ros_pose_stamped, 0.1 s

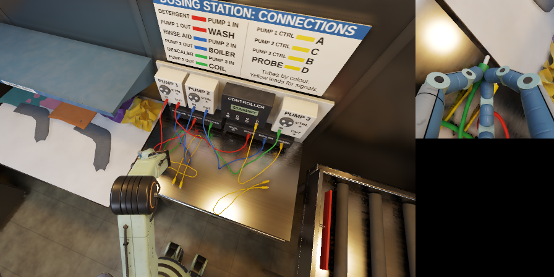R 450 366 934, 10 70 -71, 91 23 35, 5, tips 0 -11 146, 7 4 143, -8 8 145. Base. Camera 199 -141 1909, 44 20 -88, 38 -93 -2
pose: {position: {x: 0.4500, y: 0.3662, z: 0.9336}, orientation: {x: -0.517, y: -0.766, z: -0.341, w: 0.168}}
gripper: {position: 0.0048}
thumb: {thumb_x: 0.0000, thumb_y: -0.0113, thumb_z: 0.1456}
index: {index_x: 0.0073, index_y: 0.0042, index_z: 0.1434}
middle: {middle_x: -0.0078, middle_y: 0.0085, middle_z: 0.1447}
base: {forward: 0.0000, left: 0.0000, turn_left: 0.000}

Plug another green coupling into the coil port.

pose: {position: {x: 0.4510, y: 0.3667, z: 0.9324}, orientation: {x: -0.517, y: -0.767, z: -0.341, w: 0.168}}
gripper: {position: 0.0000}
thumb: {thumb_x: 0.0000, thumb_y: -0.0074, thumb_z: 0.1435}
index: {index_x: 0.0064, index_y: 0.0030, index_z: 0.1431}
middle: {middle_x: -0.0067, middle_y: 0.0039, middle_z: 0.1432}
